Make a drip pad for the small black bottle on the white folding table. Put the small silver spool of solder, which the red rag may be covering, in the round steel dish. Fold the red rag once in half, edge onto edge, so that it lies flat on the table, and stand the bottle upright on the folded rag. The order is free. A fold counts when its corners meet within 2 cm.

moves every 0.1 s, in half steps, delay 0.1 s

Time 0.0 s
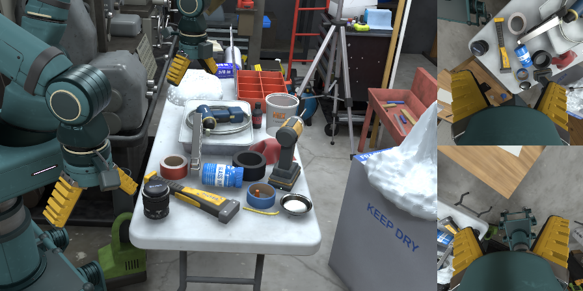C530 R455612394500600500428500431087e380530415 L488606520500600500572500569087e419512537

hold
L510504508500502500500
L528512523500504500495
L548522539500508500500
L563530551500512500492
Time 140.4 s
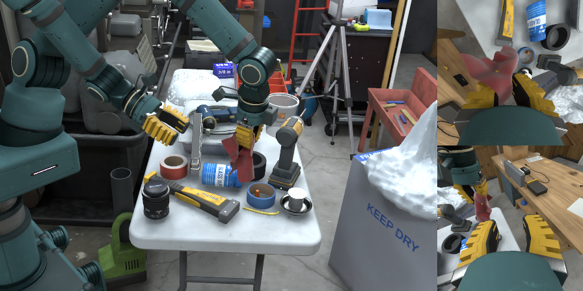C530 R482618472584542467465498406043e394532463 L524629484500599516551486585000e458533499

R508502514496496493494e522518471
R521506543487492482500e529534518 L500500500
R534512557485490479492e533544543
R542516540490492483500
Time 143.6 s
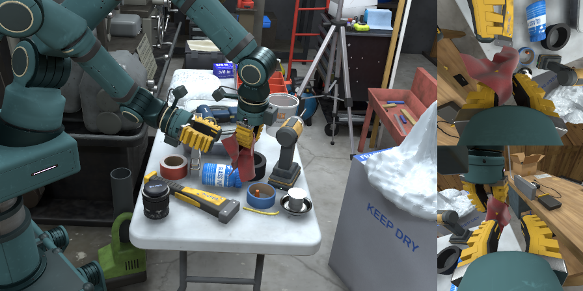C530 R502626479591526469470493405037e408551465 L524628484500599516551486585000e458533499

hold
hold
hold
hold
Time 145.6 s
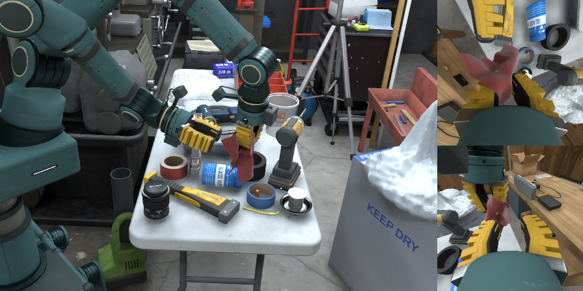C530 R502626479591526469470493405037e408551465 L524628484500599516551486585000e458533499

hold
hold
hold
hold
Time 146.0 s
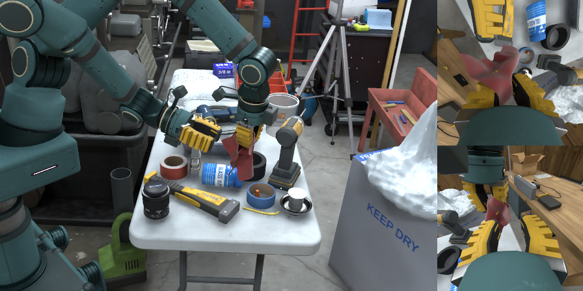C530 R502626479591526469470493405037e408551465 L524628484500599516551486585000e458533499

hold
hold
hold
hold
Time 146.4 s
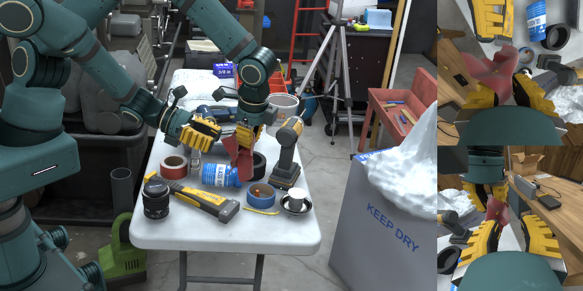C530 R502626479591526469470493405037e408551465 L524628484500599516551486585000e458533499

hold
hold
hold
hold
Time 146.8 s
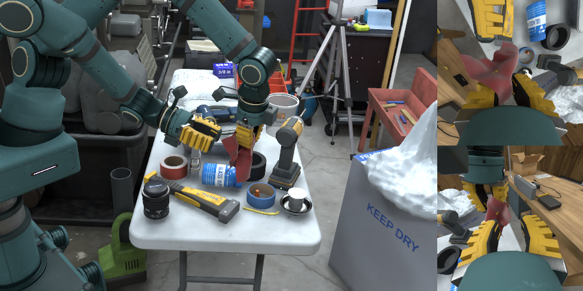C530 R502626479591526469470493405037e408551465 L524628484500599516551486585000e458533499

hold
hold
hold
hold
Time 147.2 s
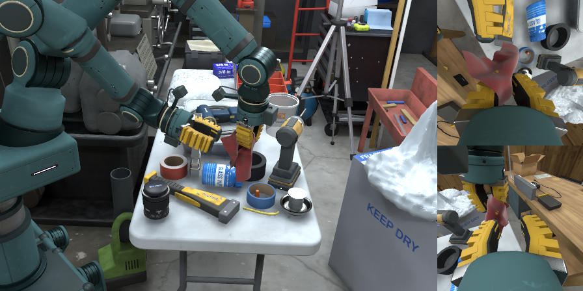C530 R502626479591526469470493405037e408551465 L524628484500599516551486585000e458533499

hold
hold
hold
hold
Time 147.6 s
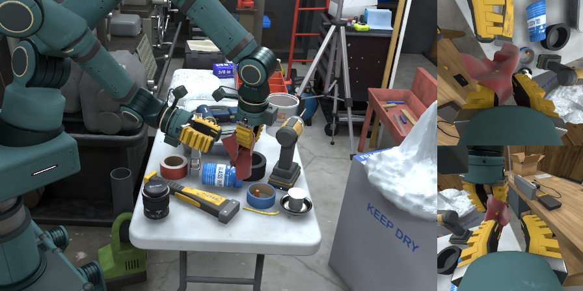C530 R502626479591526469470493405037e408551465 L524628484500599516551486585000e458533499

hold
hold
hold
hold
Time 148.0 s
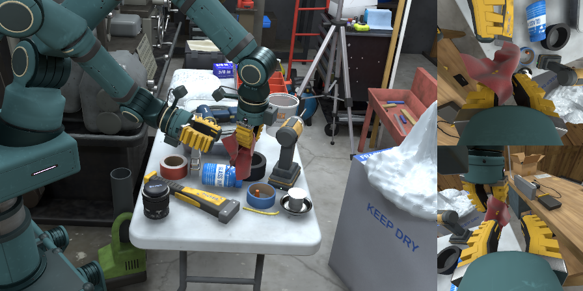C530 R502626479591526469470493405037e408551465 L524628484500599516551486585000e458533499

hold
hold
hold
hold
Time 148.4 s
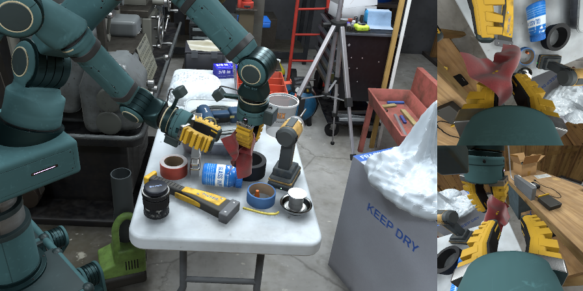C530 R502626479591526469470493405037e408551465 L524628484500599516551486585000e458533499

hold
hold
R503500498502492499500
R508502498504486500503
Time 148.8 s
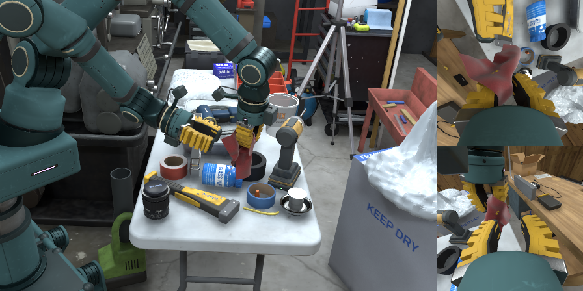C530 R502626479592526470471493405037e408550464 L524628484500599516551486585000e458533499

R510504494507478500500
R513504495507472500497
R513504495507470500500
R510508497507470500500e508512430
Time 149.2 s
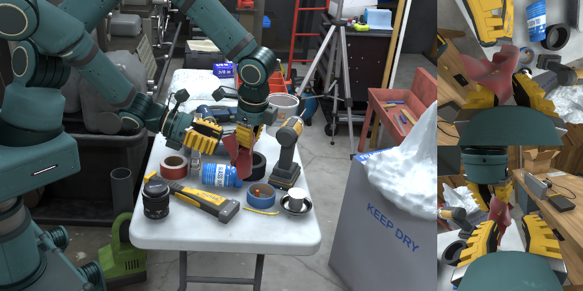C530 R504627478595527488488498401041e409550455 L524628484500599516551486585000e458533499

R505512501505476501500e516540386
R507500496504486500500e515556368
R507490491e506540413
R508494498502498499496
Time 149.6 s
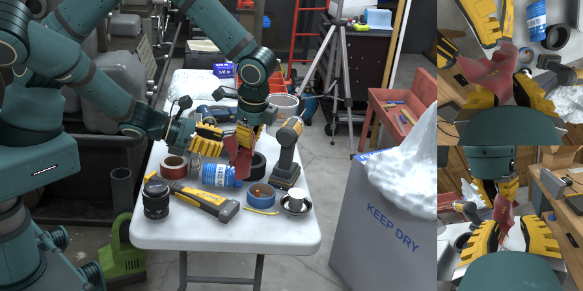C530 R506627477596528502502502400035e411558433 L524629484500599516551486585000e458533499

R516504504
R528508500500500500497
R528510497
R520506502
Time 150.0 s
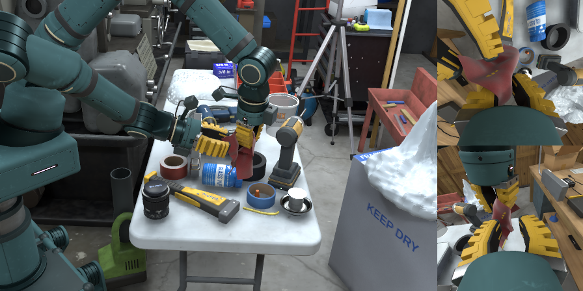C530 R510628477596528503502502400032e413562434 L524628484500599516551486585000e458533499

R508502502
hold
R501500497500500500483
hold
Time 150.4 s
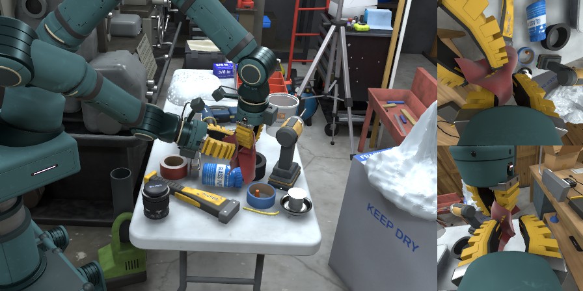C530 R512629477596528503502502400027e414563434 L524628484500599516551486585000e458533499

hold
hold
R500500500500500500484
hold
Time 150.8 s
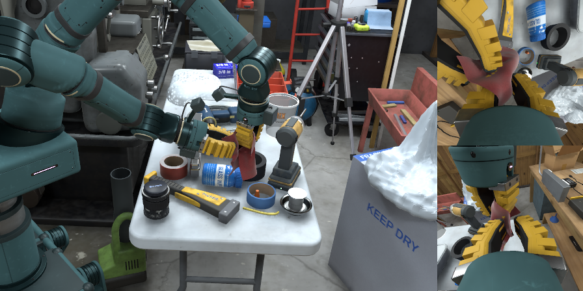C530 R512629477596528503502502400012e414563434 L524628484500599516551486585000e458533499

hold
hold
hold
hold
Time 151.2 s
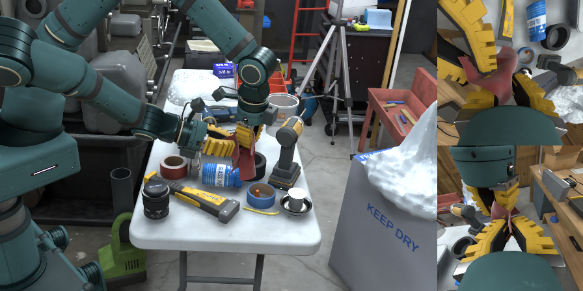C530 R512629477596528503502502400000e414563434 L524628484500599516551486585000e458533499

hold
hold
hold
hold
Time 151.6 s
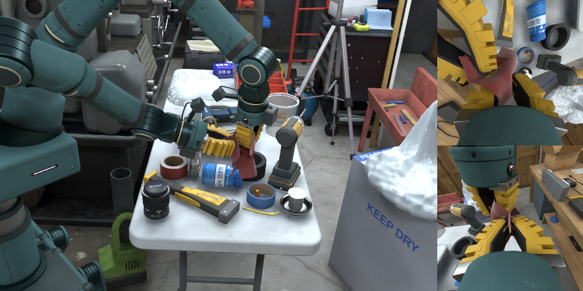C530 R512629477596528503502502400000e414563434 L524628484500599516551486585000e458533499

hold
hold
hold
hold
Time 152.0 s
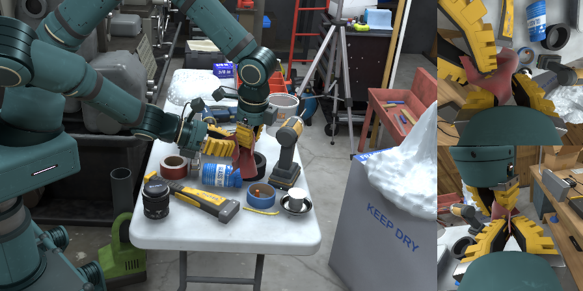C530 R512629477596528503502502400000e414563434 L524628484500599516551486585000e458533499

hold
hold
hold
hold
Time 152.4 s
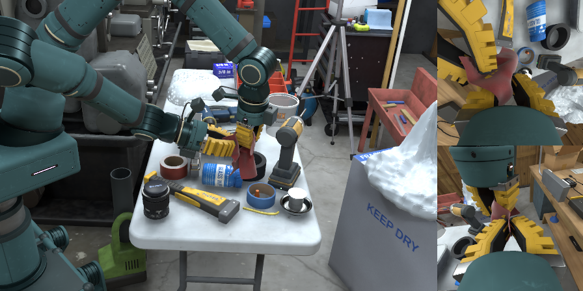C530 R512629477596528503502502400000e414563434 L524628484500599516551486585000e458533499

hold
hold
hold
hold
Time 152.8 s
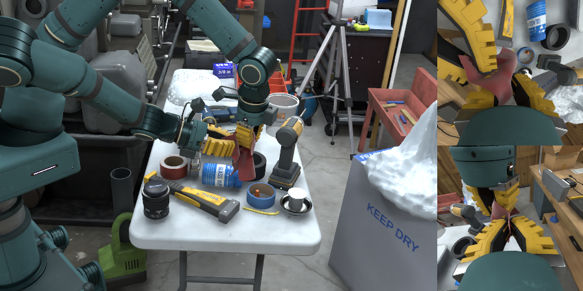C530 R512629477596528503502502400000e414563434 L524628484500599516551486585000e458533499

hold
hold
hold
hold
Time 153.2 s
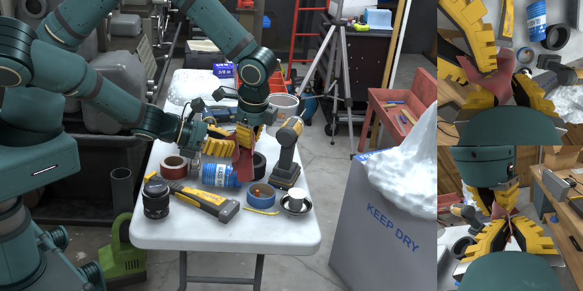C530 R512629477596528503502502400000e414563434 L524628484500599516551486585000e458533499

hold
hold
hold
hold
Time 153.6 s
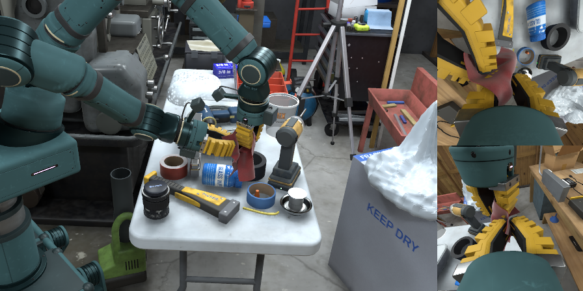C530 R512629477596528503502502400000e414563434 L524628484500599516551486585000e458533499

hold
hold
hold
hold
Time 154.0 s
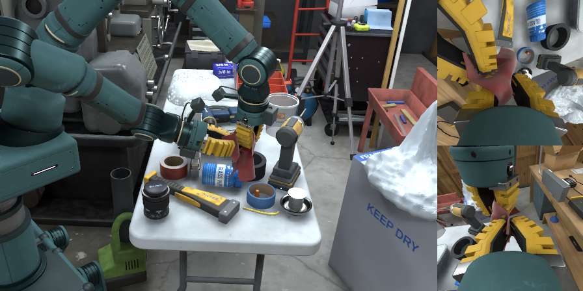C530 R512629477596528503502502400000e414563434 L524628484500599516551486585000e458533499

hold
hold
hold
hold
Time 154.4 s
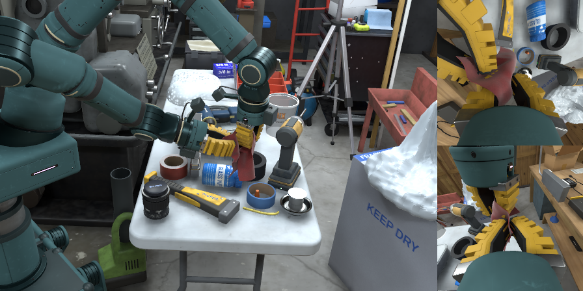C530 R512629477596528503502502400000e414563434 L524628484500599516551486585000e458533499

hold
hold
hold
hold
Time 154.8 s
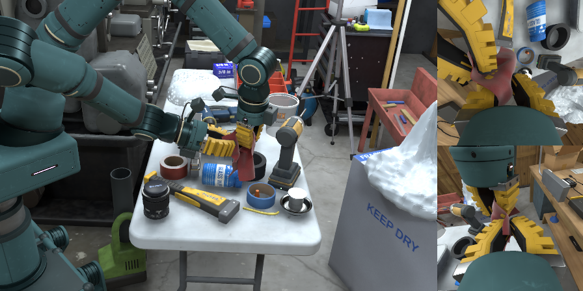C530 R512629477596528503502502400000e414563434 L524628484500599516551486585000e458533499

hold
hold
hold
hold
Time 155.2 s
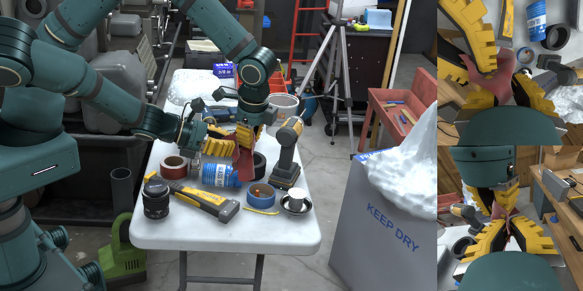C530 R512629477596528503502502400000e414563434 L524628484500599516551486585000e458533499

hold
hold
hold
hold
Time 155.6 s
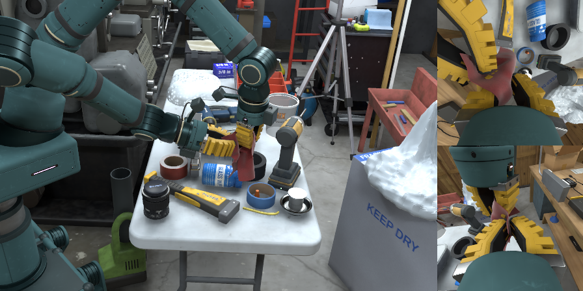C530 R512629477596528503502502400000e414563434 L524628484500599516551486585000e458533499

hold
hold
hold
hold
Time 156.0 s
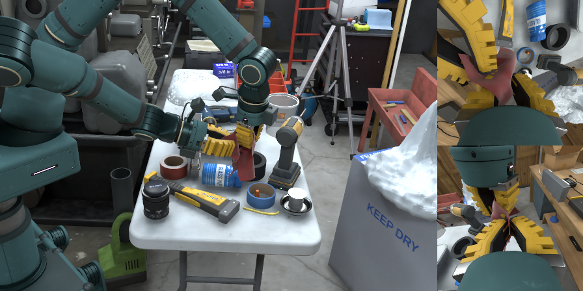C530 R512629477596528503502502400000e414563434 L524628484500599516551486585000e458533499

hold
hold
hold
hold
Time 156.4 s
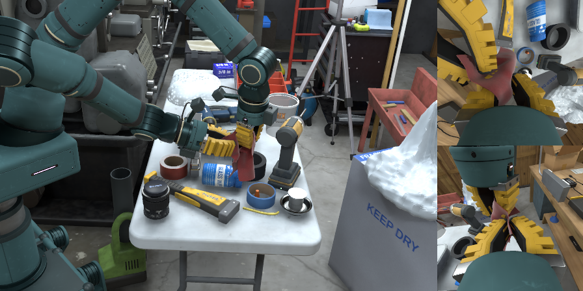C530 R512629477596528503502502400000e414563434 L524628484500599516551486585000e458533499

hold
hold
hold
hold
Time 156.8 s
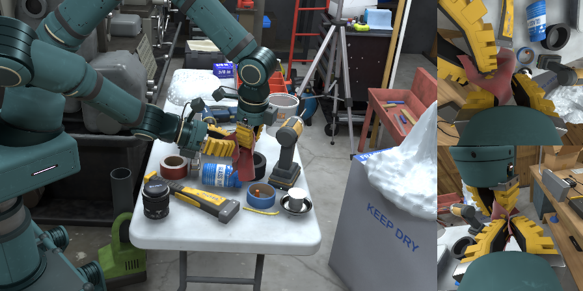C530 R512629477596528503502502400000e414563434 L524628484500599516551486585000e458533499

hold
hold
hold
hold
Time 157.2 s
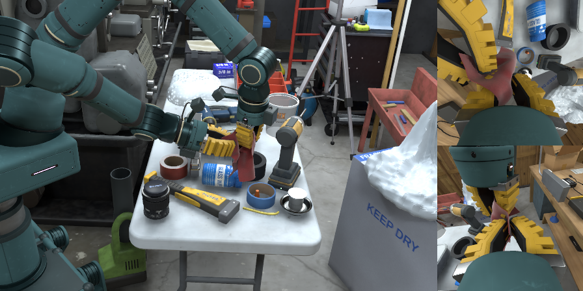C530 R512629477596528503502502400000e414563434 L524628484500599516551486585000e458533499

hold
hold
hold
hold
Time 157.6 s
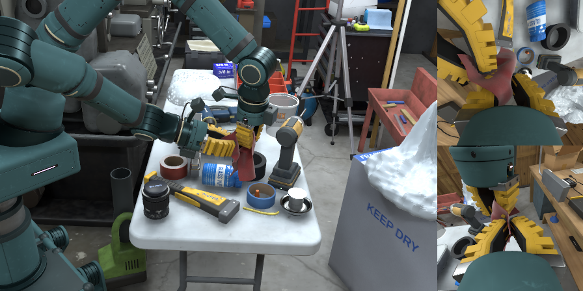C530 R512629477596528503502502400000e414563434 L524628484500599516551486585000e458533499

hold
hold
hold
hold
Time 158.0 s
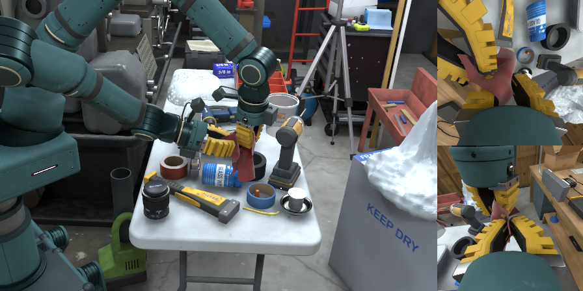C530 R512629477596528503502502400000e414563434 L524628484500599516551486585000e458533499

hold
hold
hold
hold
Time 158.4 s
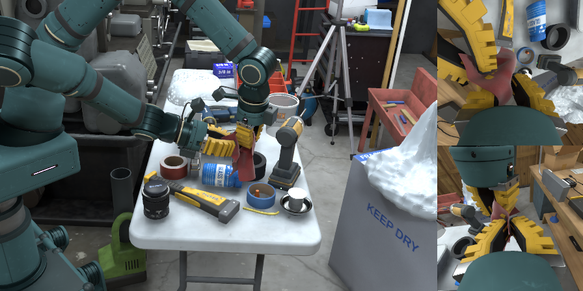C530 R512629477596528503502502400000e414563434 L524628484500599516551486585000e458533499

hold
hold
hold
hold
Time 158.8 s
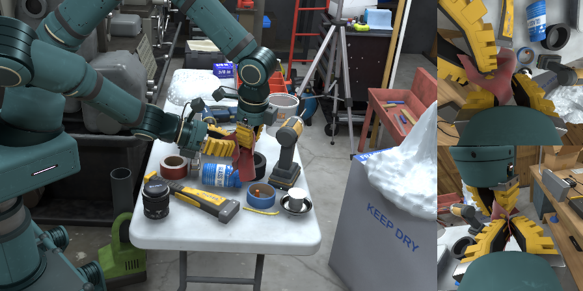C530 R512629477596528503502502400000e414563434 L524628484500599516551486585000e458533499

hold
hold
hold
hold
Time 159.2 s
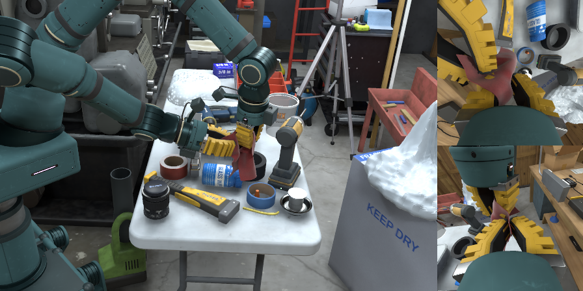C530 R512629477596528503502502400000e414563434 L524628484500599516551486585000e458533499

hold
hold
hold
hold
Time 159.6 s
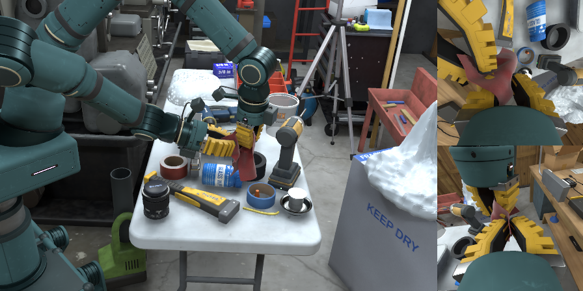C530 R512629477596528503502502400000e414563434 L524628484500599516551486585000e458533499

hold
hold
hold
hold
